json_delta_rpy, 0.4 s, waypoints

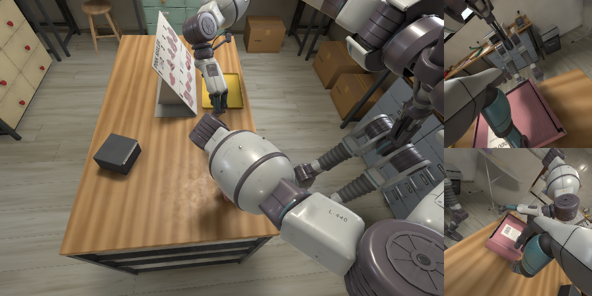R 596 -248 1004, 0 3 -100, -4 100 3, 32, tips 21 32 153, 30 84 155, 6 84 154. L 559 -28 904, -1 0 -100, 100 5 -1, 119, tips 21 45 130, 30 -160 130, 6 -160 131. Base. Camera 774 295 1574, -21 -52 -83, -96 29 6

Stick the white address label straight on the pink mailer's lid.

{"right": {"position": {"x": 0.3, "y": 0.0, "z": 0.3}, "thumb": {"thumb_x": -0.2, "thumb_y": 0.0, "thumb_z": -0.1}, "index": {"index_x": 0.0, "index_y": -0.1, "index_z": 0.0}, "middle": {"middle_x": 0.0, "middle_y": 0.2, "middle_z": 0.1}}, "left": {"position": {"x": 0.7, "y": 0.1, "z": -3.1}, "rotation": {"roll": -0.1, "pitch": -0.2, "yaw": 0.0}, "thumb": {"thumb_x": 0.1, "thumb_y": 0.1, "thumb_z": 0.0}, "index": {"index_x": -0.1, "index_y": 0.3, "index_z": -0.8}, "middle": {"middle_x": 0.0, "middle_y": 0.2, "middle_z": -0.4}}, "base": {"forward": 0.1, "left": 0.0, "turn_left": 0.0}}
